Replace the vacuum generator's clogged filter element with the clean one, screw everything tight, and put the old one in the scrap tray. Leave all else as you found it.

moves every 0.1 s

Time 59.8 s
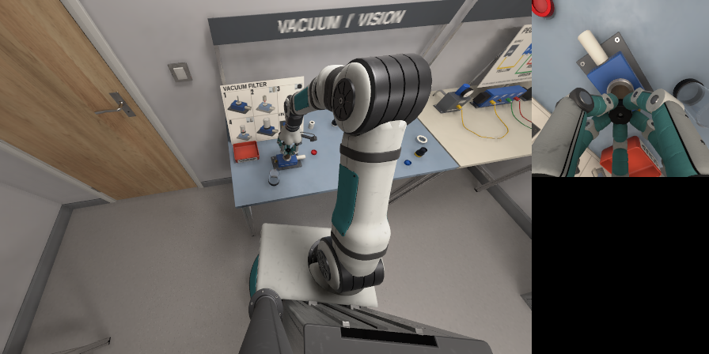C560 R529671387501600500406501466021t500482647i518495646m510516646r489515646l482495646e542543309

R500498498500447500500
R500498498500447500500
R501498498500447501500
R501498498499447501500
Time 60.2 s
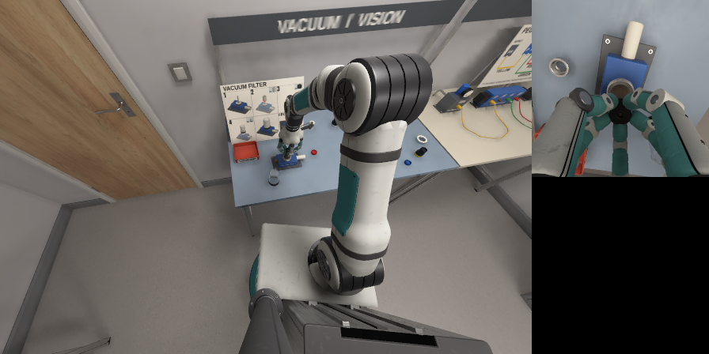C560 R529671387500600500458500409021t500482647i518495646m510515646r489515646l482494646e542543309

R501498498500451500500m493483490r511488491
R501498498500469500500
hold
hold
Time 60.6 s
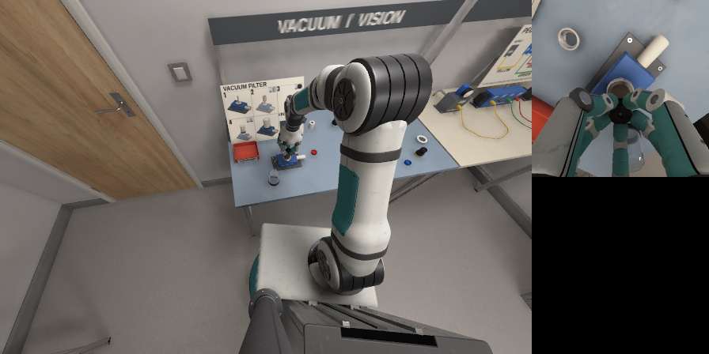C560 R529671387500600500494500400021t500482647i518494647m511515646r490515646l482495646e542543309

hold
Rt500507497i490503495m496491496r505494496l509501496
R501498498500501500500t500501500i499500500m499500500r500499500l501500500
R501498498500502500500t500499500i501500500m500501500r500501500l499500500
R501499499500502500500r500501500
R501499499500503500500t500500499i500500499m501500499r500501499l499500499
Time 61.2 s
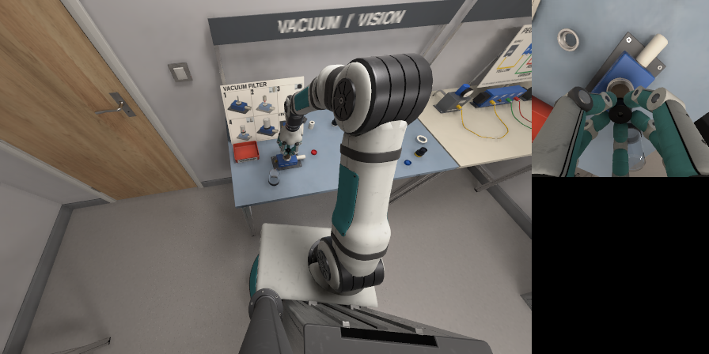C560 R529671387500600500492500400024t500479647i520493647m512517647r489516646l480494647e542543309

R501499499500506500500t500499499i501500499m501501499r499501499
R501499499500517500500t500496499i504499499m503503499r497503499l496498499
R501499499500529500500t500496499r498503500
R501499499500540500500t500497500m501502500
